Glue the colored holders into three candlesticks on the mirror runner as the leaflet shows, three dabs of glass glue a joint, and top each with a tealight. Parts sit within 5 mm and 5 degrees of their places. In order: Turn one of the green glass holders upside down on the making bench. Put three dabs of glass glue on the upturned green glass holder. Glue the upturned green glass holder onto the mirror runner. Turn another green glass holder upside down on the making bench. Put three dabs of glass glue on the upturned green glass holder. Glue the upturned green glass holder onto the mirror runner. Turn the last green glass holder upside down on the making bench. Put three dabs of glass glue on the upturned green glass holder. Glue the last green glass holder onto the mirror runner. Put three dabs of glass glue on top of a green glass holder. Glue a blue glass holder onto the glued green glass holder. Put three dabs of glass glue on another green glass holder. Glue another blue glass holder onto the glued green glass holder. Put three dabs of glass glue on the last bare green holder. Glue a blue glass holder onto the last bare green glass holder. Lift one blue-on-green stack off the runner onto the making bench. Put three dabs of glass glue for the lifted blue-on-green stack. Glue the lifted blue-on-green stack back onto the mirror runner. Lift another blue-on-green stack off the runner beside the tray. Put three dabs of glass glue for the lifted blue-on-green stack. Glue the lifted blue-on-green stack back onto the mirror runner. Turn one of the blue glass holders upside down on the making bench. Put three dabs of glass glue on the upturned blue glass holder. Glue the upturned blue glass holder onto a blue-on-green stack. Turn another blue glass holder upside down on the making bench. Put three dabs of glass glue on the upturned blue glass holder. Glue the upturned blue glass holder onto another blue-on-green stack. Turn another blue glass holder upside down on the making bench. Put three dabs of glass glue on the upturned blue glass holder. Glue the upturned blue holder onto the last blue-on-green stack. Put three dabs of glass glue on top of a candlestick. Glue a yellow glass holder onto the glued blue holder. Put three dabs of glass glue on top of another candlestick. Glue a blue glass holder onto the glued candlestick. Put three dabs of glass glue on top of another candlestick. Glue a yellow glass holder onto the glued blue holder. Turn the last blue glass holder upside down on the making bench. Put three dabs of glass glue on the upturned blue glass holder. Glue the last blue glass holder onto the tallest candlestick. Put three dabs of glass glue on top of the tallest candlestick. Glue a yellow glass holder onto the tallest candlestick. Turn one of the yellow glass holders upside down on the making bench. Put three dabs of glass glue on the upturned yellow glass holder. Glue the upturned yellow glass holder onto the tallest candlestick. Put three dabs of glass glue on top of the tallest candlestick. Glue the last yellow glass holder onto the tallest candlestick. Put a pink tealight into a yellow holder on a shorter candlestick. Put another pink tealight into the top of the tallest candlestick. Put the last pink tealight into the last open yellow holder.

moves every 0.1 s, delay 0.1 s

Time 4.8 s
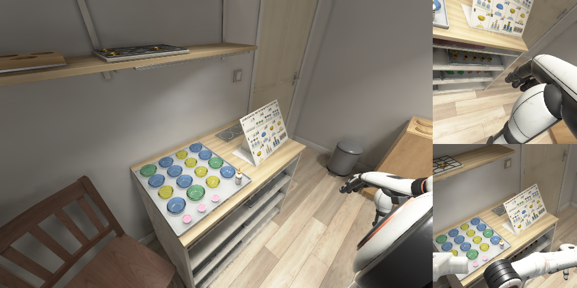C534 R624626344500600500500500600136t521485675i530648677m506649678r482650673l460647646e542531265 E500535

hold
E491503
E467511
E433522
E401533
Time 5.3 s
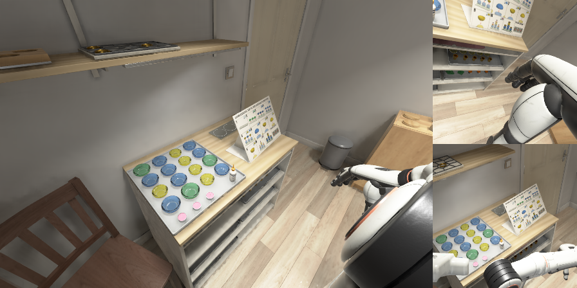C535 R615626353500600500493500600136t521485675i530648677m506649678r482650673l460647646e539530268 E496537

E378540
E371543
E381540
E406532
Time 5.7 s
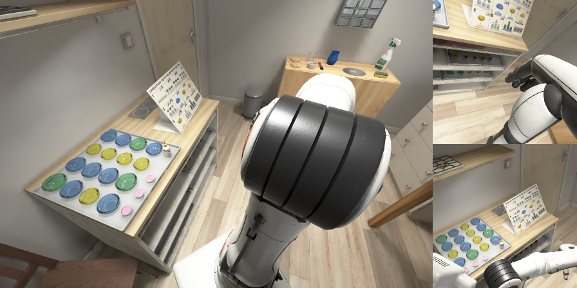C545 R543623397500600500445500584136t521485675i530648677m506649678r482650673l460647646e518528285 E467546

E441520
hold
hold
hold
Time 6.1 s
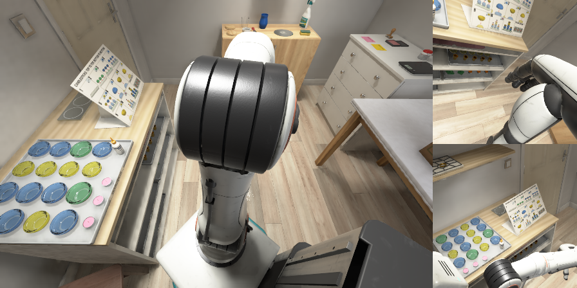C550 R499622404500600500425500566136t521485675i530648677m506649678r482650673l460647646e505527290 E452552

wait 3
E501500
E515499
E543499
E577498
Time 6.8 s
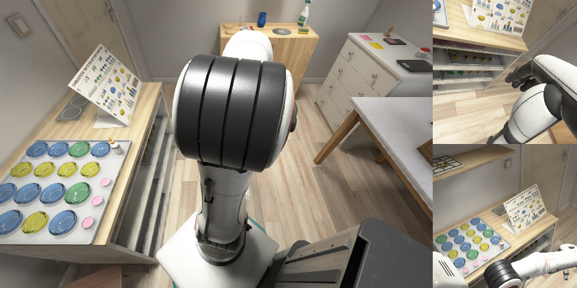C550 R500622404500600500425500567136t521485675i530648677m506649678r482650673l460647646e505527290 E452552

E607497
E624497
E627497
E613497
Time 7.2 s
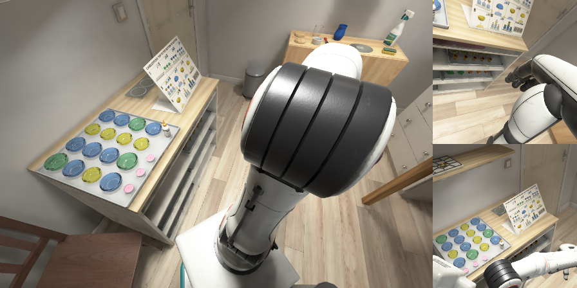C550 R565622391500600500457500590136t521485675i530648677m506649678r482650673l460647646e525527284 E475551

E584498
E549499
hold
hold
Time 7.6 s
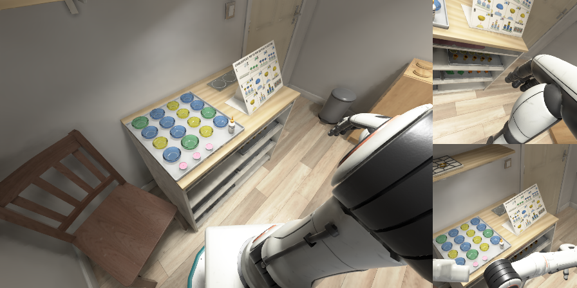C549 R620622352500600500497500600136t521485675i530648677m506649678r482650673l460647646e541527270 E498550

hold
hold
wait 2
R500499500
R500495500e500495500
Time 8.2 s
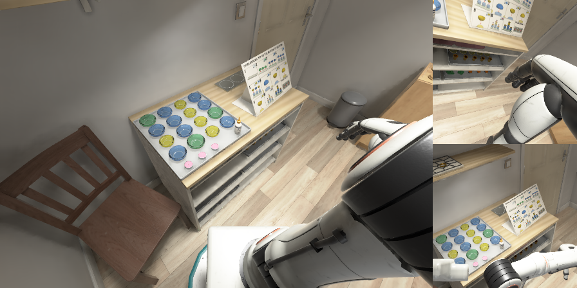C549 R623622349500600500500500600136t521485675i530648677m506649678r482650673l460647646e542527269 E500550

R499489500e500489500
R499482500e500483500
R499477499e499480499
R500473499e499479499
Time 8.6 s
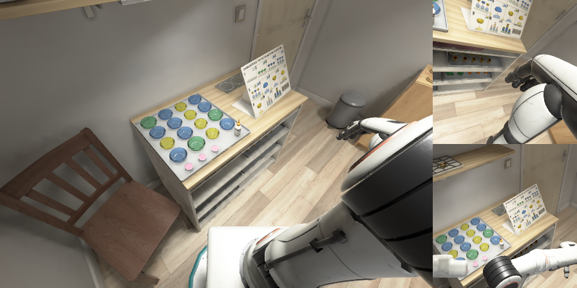C549 R623622349500600500500500600136t521485675i530648677m506649678r482650673l460647646e542528269 E500550

R500476500e500479500
R500479500e500480500
R500481500e500480500
R500481500e500480500
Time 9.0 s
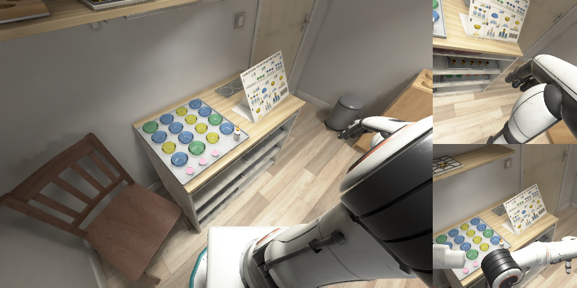C549 R623620349500600500500500600136t521485675i530648677m506649678r482650673l460647646e541528269 E500550

R499479500e500480500
R499478500e500479500
R500479500e500479500
R500480500e501479500
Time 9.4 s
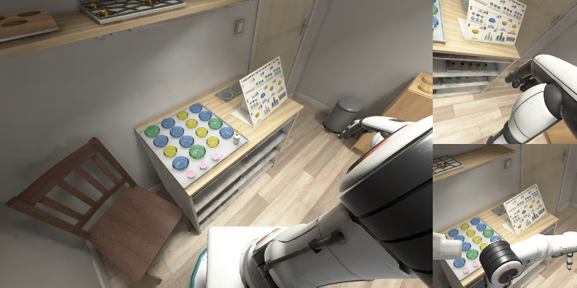C549 R623620349500600500500500600136t521485675i530648677m506649678r482650673l460647646e541528269 E500550

R500480500e500480500
R499481499e500480500
R499484499e501480501
R500491500e502485501
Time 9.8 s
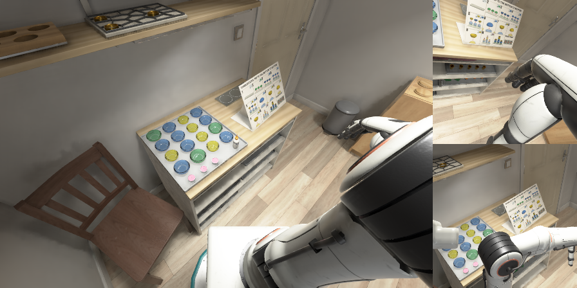C549 R623621349500600500500500600136t521485675i530648677m506649678r482650673l460647646e541528269 E500550

hold
hold
hold
R499498500
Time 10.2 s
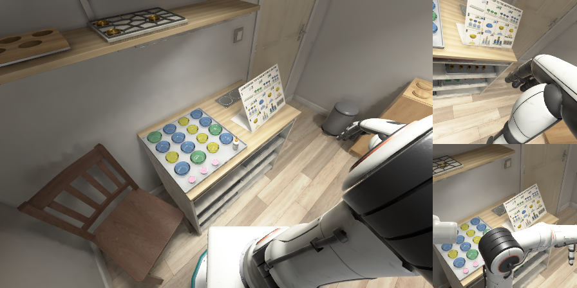C549 R623623349500600500500500600136t521485675i530648677m506649678r482650673l460647646e542527269 E500550

hold
B501499501
B503495504
B506489508
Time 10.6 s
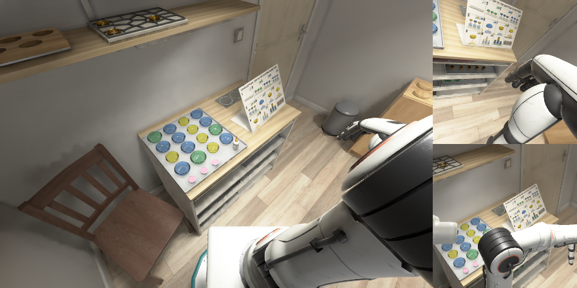C549 R623622349500600500500500600136t521485675i530648677m506649678r482650673l460647646e542527269 E500550

B510483512
B514478516
B517472521
B520467525
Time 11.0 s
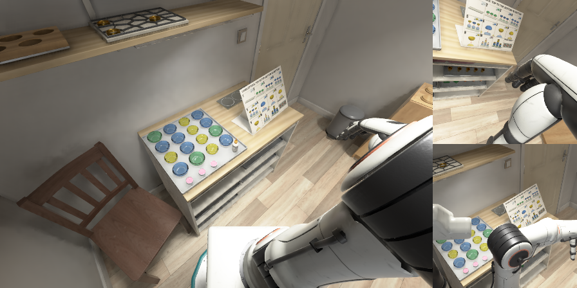C549 R623622349500600500500500600136t521485675i530648677m506649678r482650673l460647646e540527268 E500550

B523463528
B527458532
B530453536
B532449538
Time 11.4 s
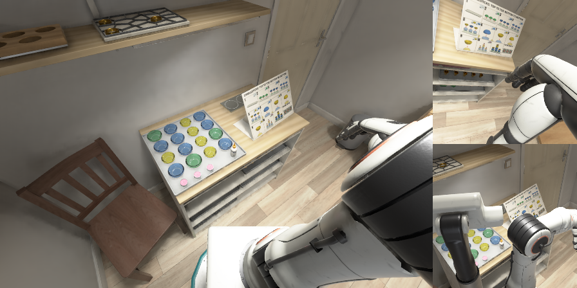C549 R623622349500600500500500600136t521485675i530648677m506649678r482650673l460647646e540527268 E500550

B534446541
B535445542
B537443544
B538440546
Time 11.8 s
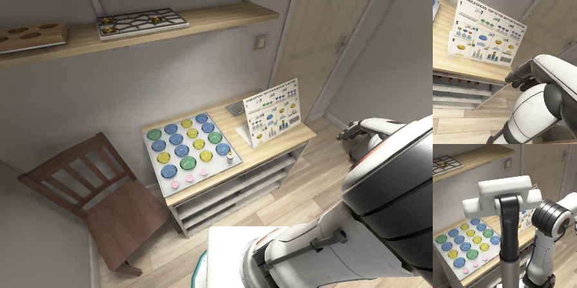C549 R623622349500600500500500600136t521485675i530648677m506649678r482650673l460647646e539527267 E500550

B539439547
B539439547
B539439546
B539439546
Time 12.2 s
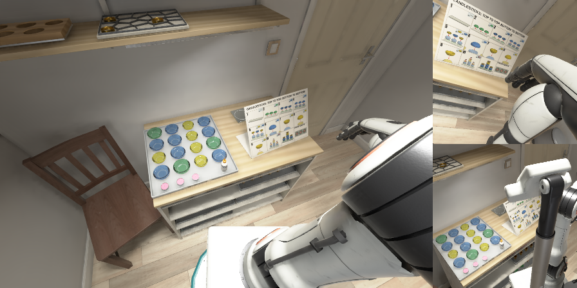C549 R623622349500600500500500600136t521485675i530648677m506649678r482650673l460647646e539527267 E500550

B537442544
B537443544
B535446542
B533448540
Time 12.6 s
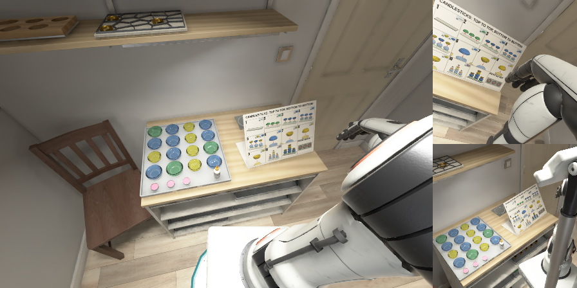C549 R623622349500600500500500600136t521485675i530648677m506649678r482650673l460647646e539527267 E500550

B531451537
B528456533
B525460530
B522464527
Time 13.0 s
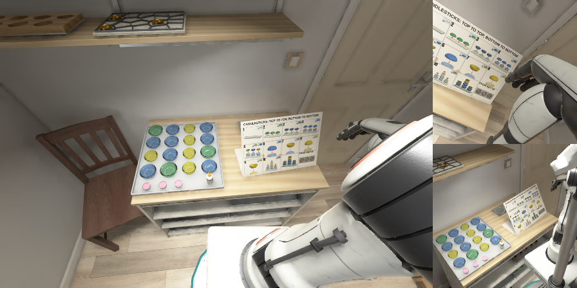C549 R623622349500600500500500600136t521485675i530648677m506649678r482650673l460647646e540527268 E500550

B518470523
B515475520
B512480515
B508486510
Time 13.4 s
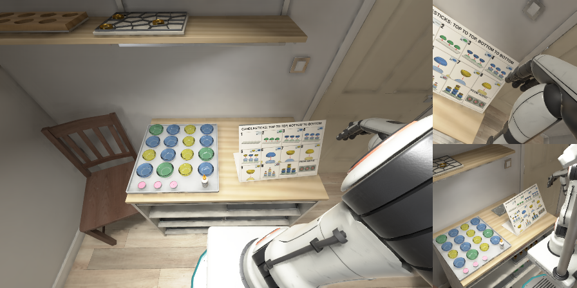C549 R623622349500600500500500600136t521485675i530648677m506649678r482650673l460647646e540527268 E500550

B505492506
hold
hold
R499499499
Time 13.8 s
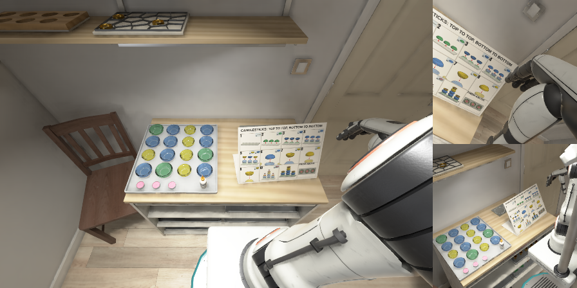C549 R623622349500600500500500600136t521485675i530648677m506649678r482650673l460647646e542527269 E500550

hold
hold
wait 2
Ri498500500m500482499r500493501l500499500
Ri495500500m500444486r500461498l502479508
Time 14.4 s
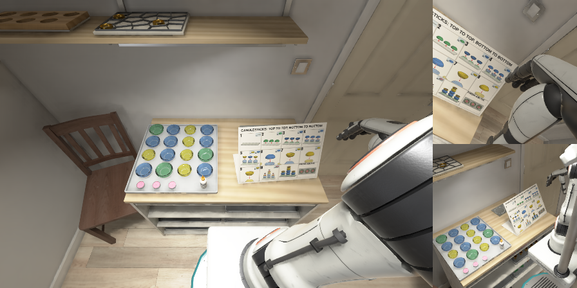C549 R623622349500600500500500600136t521485675i530648677m506648678r482650673l460647646e542527269 E500550

Ri493500499m502421452r502417467l507436502
Ri494500499m503439433r503420431l510413467
Rm503473447r502458432l507437435
Rr501491463l502478442
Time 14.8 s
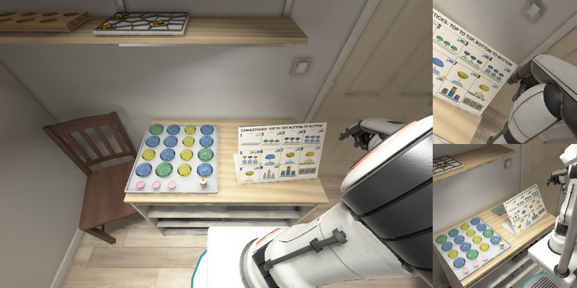C549 R623622349500600500500500600100t521484675i522648676m508564619r484558620l469563630e542527269 E500550

Rm500499494r501499491l500501471
Rr501500497l501501493
Rm500500499r501500497l501500497
Rr500500497
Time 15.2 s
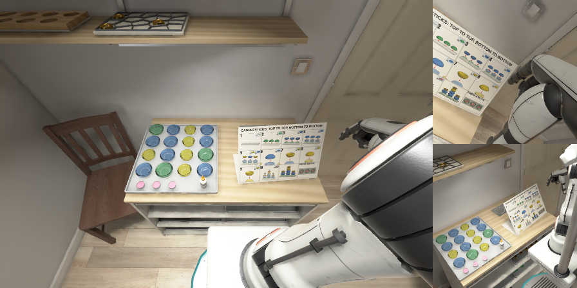C549 R623622349500600500500500600099t521484675i522648676m508562606r486557599l470555586e542527269 E500550

Rr500500497
Rr500500497
hold
hold
hold
Rr500501499
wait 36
R494499500t500505501i500487502
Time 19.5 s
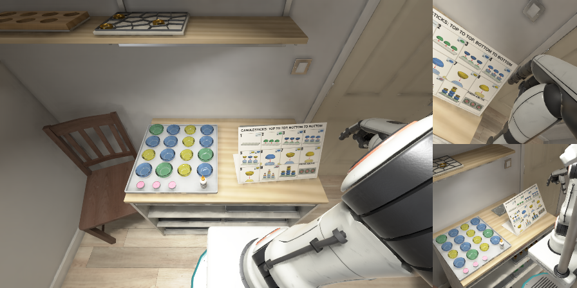C549 R623622349500600500500500600099t521484675i522648676m509562605r486557594l470555584e542527269 E500550

R486498501500501500500t500511501i500482502
R475497502500502499500t500512501i500489501
R465497502500503498500t500513500i500494500
R457498503500504498500t500506501i500492501m500500499r500500499l500500499
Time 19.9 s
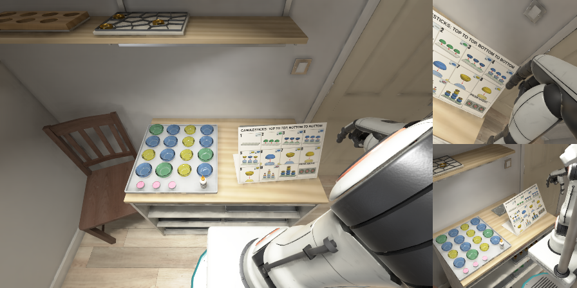C549 R618622349500600500501500600081t522495677i522632678m509562605r486557594l470555584e537527266 E500550

R453498503500504499500t500501500i500498500m500499500r499500500l500500501
R451498503500504499500t500503500i500498500m500500501l500500501
R457498502500504499500t500502500i500503500m500500501
R473498501
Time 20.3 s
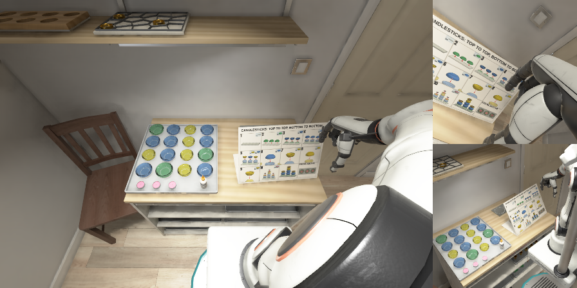C549 R598621351503600499508500600072t522501677i522628678m509561605r486557594l470555585e522530253 E500550

hold
R501500501l501500500
hold
hold
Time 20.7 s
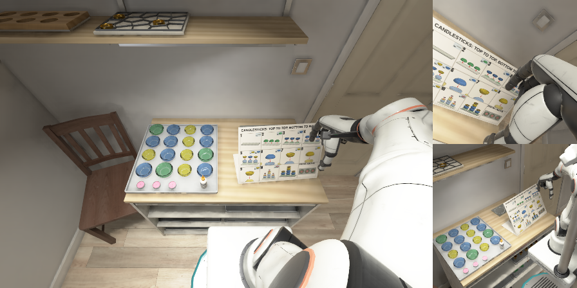C549 R591621351504600499510500600072t522502677i522630678m509562606r485557594l470556585e519532248 E500550

hold
hold
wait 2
R499499505500501500500
R497498512
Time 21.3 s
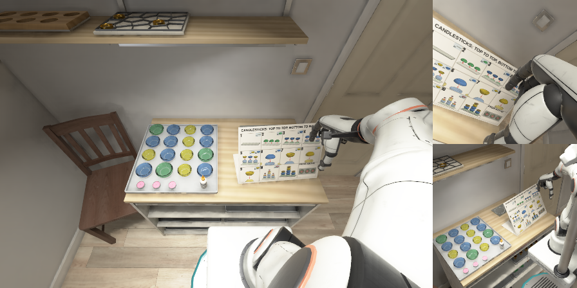C549 R591621351503600499509500600072t522502677i522630678m509562606r485557594l470556585e519532248 E500550

R492497522500501500500
R488497531500502499500
R486495538501503499500
R484495541501503499500
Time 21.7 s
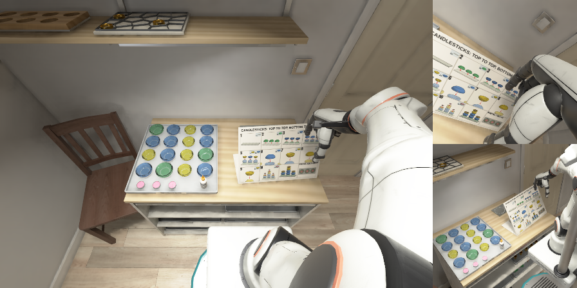C549 R588620360504600498512501599072t522502677i522630678m509562606r485557594l470556585e525530249 E500550

R483495541501503499500
R481495540501503499500
R475495534502503499500
R467496526502503499500
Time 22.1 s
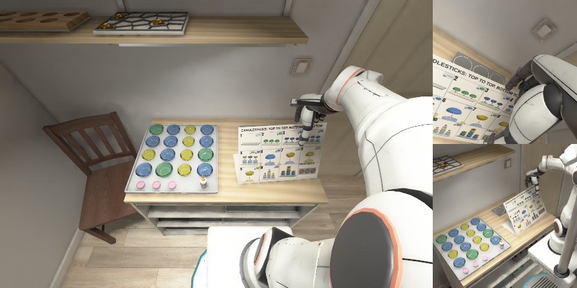C549 R581618378505600497517502599072t522502677i522630678m509562606r485557594l470556585e534528256 E500550

R458499517501504498500
R453502509500505498500
R450503505501505498500
R449503504501505498500
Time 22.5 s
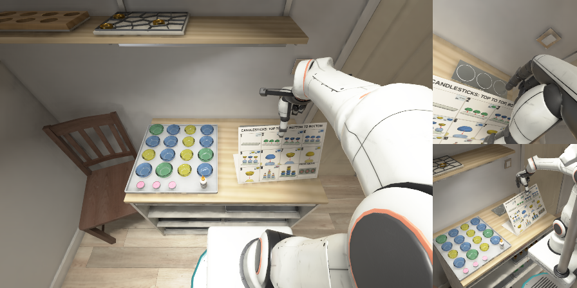C549 R564618386508600497523501597072t522503677i522630678m509562606r485557594l470556585e537528256 E500550

R448503504500505498500
R448504504499505499500
R449503504499505499500
R450503504499505499500
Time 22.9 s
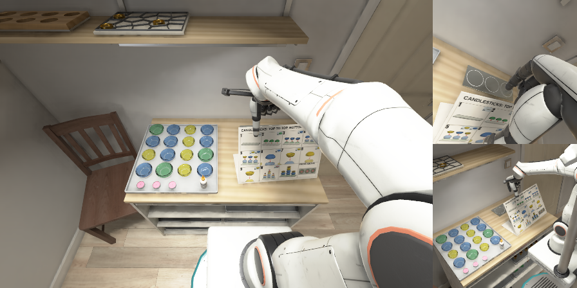C549 R542619388512599496531500595072t522503677i522630678m509562606r485557594l470556585e541528258 E500550

R450504504499505499500
R451504504499505499500
R456503504498504499500
R463503503498503499500
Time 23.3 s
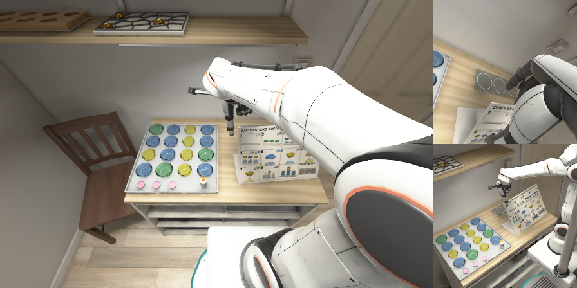C549 R519620390515599495539499592072t522503677i522630678m509562606r485557594l470556585e539527269 E500550

R475502502499502500500
R486501500
R495500499
R500500499500500501500
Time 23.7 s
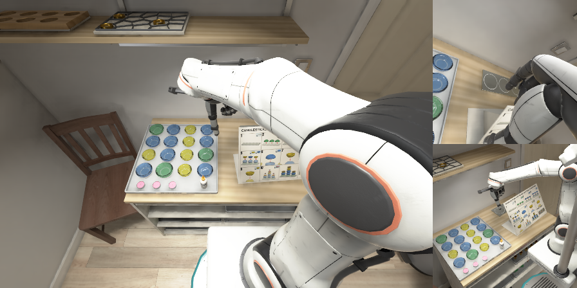C549 R507622391516598493542500591072t522503677i522630678m509562606r485557594l470556585e535528276 E500550

R501500500
hold
hold
hold
R502499498
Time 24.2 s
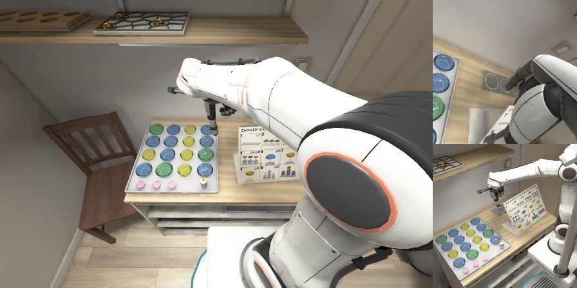C549 R507622391515599493542500591072t522503677i522630678m509562606r485557594l470556585e535528277 E500550

R502498498
R502498499
hold
hold
hold
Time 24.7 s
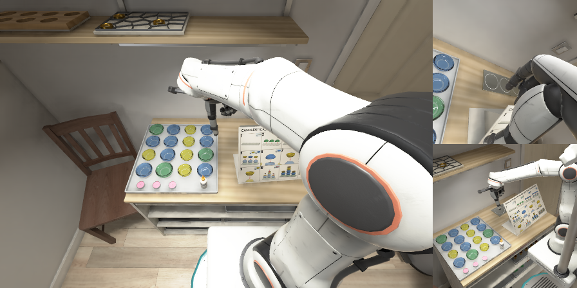C549 R507621391515599493542500591072t522503677i522630678m509562606r485557594l470556585e535528276 E500550

R498504500499501499500
R495510501499503498500
R490519503498504496500
R486527505496506495500
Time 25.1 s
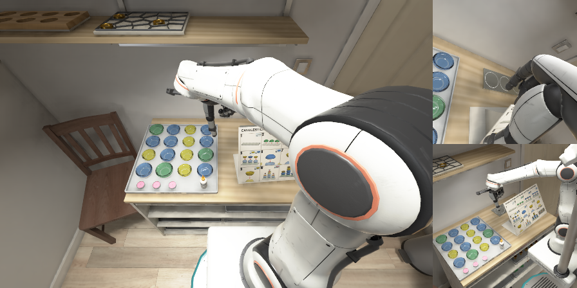C549 R505625391517598491545500589072t522503677i522630678m509562606r485557594l470556585e534528279 E500550

R483534507495507494500
R482538508496508493500
R480540507496508493500
R479539507496508493500
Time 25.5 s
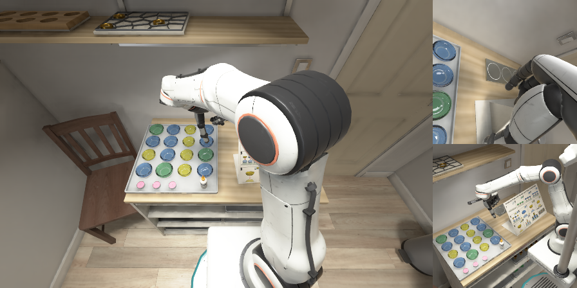C549 R498640394525595482555501583072t522503677i522630678m509562606r485557594l470556585e522533295 E500550

R481536507496507494500
R484531506496506495500
R490521503498504497500
R495510501499502499500
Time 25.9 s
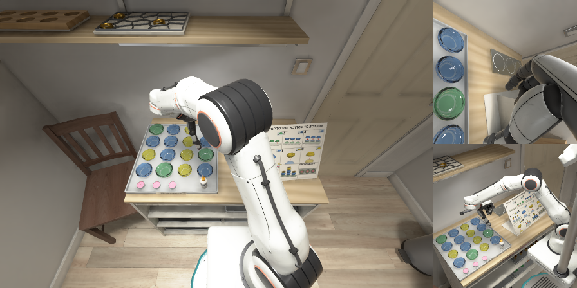C549 R490655396532591473564501577072t522503677i522630678m509562606r485557594l470556585e508545310 E500550

R499503500
R500501500500500500500
R501499499
hold
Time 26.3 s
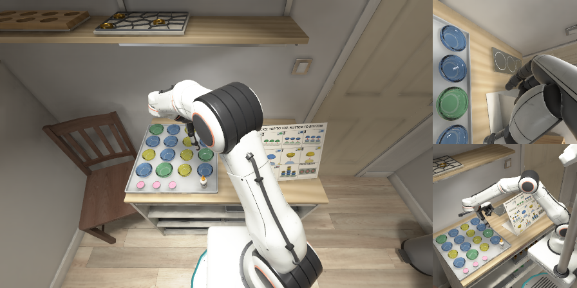C549 R489657397532590472565500576072t522503677i522630678m509562606r485557594l470556585e505548313 E500550

R501499499t500501500i500499500
R500502500500500500500m500500499
R500506502499501499500t500510501i500490501m500500497r500500497l500500497
R499513503497502497500t500502500i500498500m500500499r501500500l500500499
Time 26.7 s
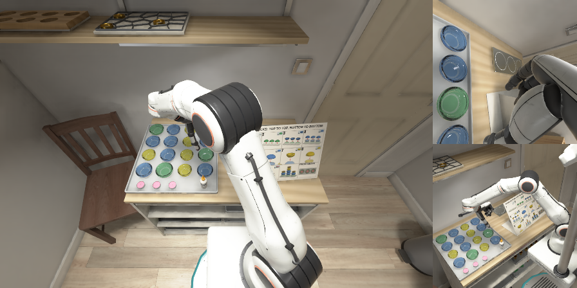C549 R489658397533590472565500576070t522503677i522629678m509562605r485557594l470556585e505548314 E500550

R498520504495503495500t500507500i500494500m500500499r500500499l500500499
R497525505495503494500t500496499i500504499m500500502r500500502l501500502
R497526506494503494500t500503500i500496500m500500501r499500500l501500500
R497527506494504494500t500496499i500504499m500500501r500500501l500500501
